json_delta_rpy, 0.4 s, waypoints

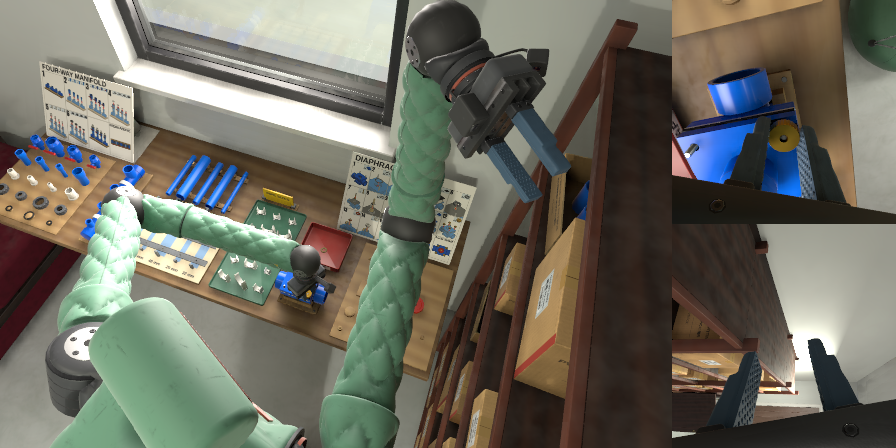R 423 -305 1091, -63 -76 -13, 4 -20 98, 40. L 582 99 113, 0 0 -100, -94 34 0, 24. Base. Camera 46 -250 1482, 49 23 -84, 44 -90 1

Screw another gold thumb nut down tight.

{"right": {"position": {"x": -0.3, "y": 0.2, "z": 0.6}}, "left": {"rotation": {"roll": -0.1, "pitch": 0.0, "yaw": -22.4}, "grip": 0.13}, "base": {"forward": 0.1, "left": 0.0, "turn_left": 0.0}}
